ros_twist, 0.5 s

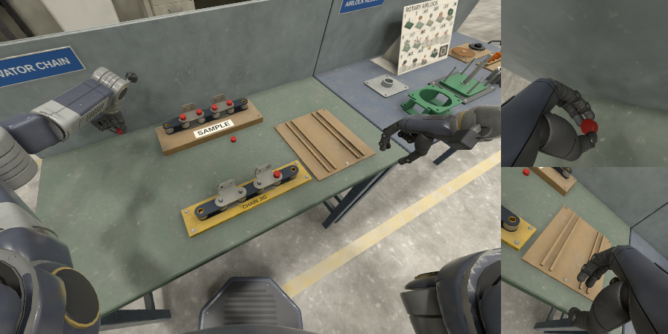R 433 -370 1042, 0 0 -100, 90 43 0, 37, tips 15 21 124, 23 72 125, 6 73 125, -10 40 66, -22 39 59. L 639 476 926, 1 0 -100, -30 -95 0, 13, tips 15 -33 124, 24 -62 125, 6 -62 125, -10 -41 56, -22 -42 51. Base. Head 0 54. Camera 107 0 1436, 58 0 -81, 0 -100 0

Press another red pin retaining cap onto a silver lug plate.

right_twist: {linear: {x: 0.000, y: 0.000, z: 0.000}, angular: {x: 0.00, y: 0.00, z: 0.00}}
right_gripper: {position: 0.036}
right_thumb: {thumb_x: 0.000, thumb_y: 0.000, thumb_z: 0.000}
right_index: {index_x: 0.000, index_y: 0.000, index_z: 0.000}
right_middle: {middle_x: 0.000, middle_y: 0.000, middle_z: 0.000}
right_ring: {ring_x: 0.000, ring_y: 0.000, ring_z: 0.000}
right_little: {little_x: 0.000, little_y: 0.000, little_z: 0.000}
left_twist: {linear: {x: -0.054, y: -0.126, z: 0.078}, angular: {x: -0.01, y: 0.01, z: -0.52}}
left_gripper: {position: 0.000}
left_thumb: {thumb_x: 0.000, thumb_y: 0.000, thumb_z: 0.000}
left_index: {index_x: 0.000, index_y: 0.000, index_z: 0.000}
left_middle: {middle_x: 0.000, middle_y: 0.000, middle_z: 0.000}
left_ring: {ring_x: -0.001, ring_y: -0.002, ring_z: -0.001}
left_little: {little_x: 0.000, little_y: 0.000, little_z: 0.000}
cmd_vel: {linear: {x: 0.000, y: 0.000}, angular: {z: 0.000}}
head: {pan: 0.00, tilt: 0.00}
